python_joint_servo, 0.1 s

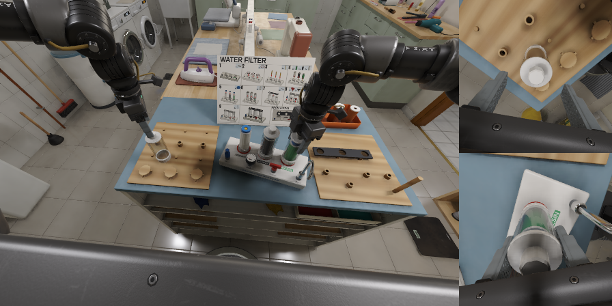R joints 103 27 -102 105 -82 10 60, 511 -193 1025, 0 0 -100, -95 -30 0, 56. L joints 121 40 -122 108 -72 19 94, 507 320 1071, 0 -1 -100, -87 -50 0, 77. Torso joints 779. Camera 123 8 1466, 59 5 -80, 9 -100 0
right.servo_j([1.797, 0.476, -1.772, 1.832, -1.427, 0.168, 1.039])
right.gripper.move(0.056)
left.servo_j([2.113, 0.702, -2.130, 1.880, -1.263, 0.331, 1.636])
left.gripper.move(0.077)
torso.move(0.779)

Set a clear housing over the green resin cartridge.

right.servo_j([1.766, 0.480, -1.731, 1.814, -1.464, 0.151, 1.517])
right.gripper.move(0.046)
left.servo_j([2.112, 0.699, -2.130, 1.876, -1.263, 0.333, 1.635])
